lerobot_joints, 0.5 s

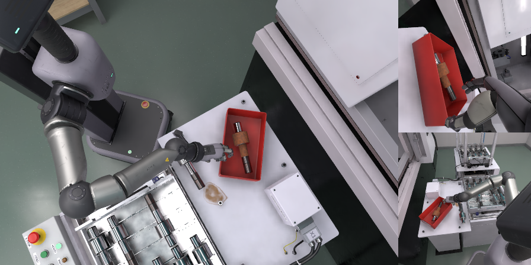R joints 124 53 43 117 -138 -36 58, 548 -140 133, 33 -15 -93, 83 51 21, 62, tips 13 2 104, 20 77 105, 5 76 105, -8 34 55. Torso joints 687. Camera 518 -290 1120, -6 21 -98, 97 26 0
{"j1.pos": 124.1, "j2.pos": 53.0, "j3.pos": 43.0, "j4.pos": 117.3, "j5.pos": -138.2, "j6.pos": -36.3, "j7.pos": 57.9, "grip.pos": 77, "thumb_x.pos": 12.6, "thumb_y.pos": 1.9, "thumb_z.pos": 104.3, "index_x.pos": 19.9, "index_y.pos": 77.1, "index_z.pos": 105.2, "middle_x.pos": 5.5, "middle_y.pos": 76.4, "middle_z.pos": 105.3, "ring_x.pos": -8.0, "ring_y.pos": 33.9, "ring_z.pos": 54.9, "t1.pos": 687.2}

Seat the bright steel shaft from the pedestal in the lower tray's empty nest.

{"j1.pos": 141.4, "j2.pos": 81.9, "j3.pos": 23.5, "j4.pos": 133.0, "j5.pos": -135.8, "j6.pos": -34.4, "j7.pos": 28.6, "grip.pos": 77, "thumb_x.pos": 12.5, "thumb_y.pos": 1.2, "thumb_z.pos": 104.5, "index_x.pos": 19.9, "index_y.pos": 77.0, "index_z.pos": 105.2, "middle_x.pos": 5.9, "middle_y.pos": 76.6, "middle_z.pos": 105.4, "ring_x.pos": -8.0, "ring_y.pos": 33.8, "ring_z.pos": 55.2, "t1.pos": 687.2}
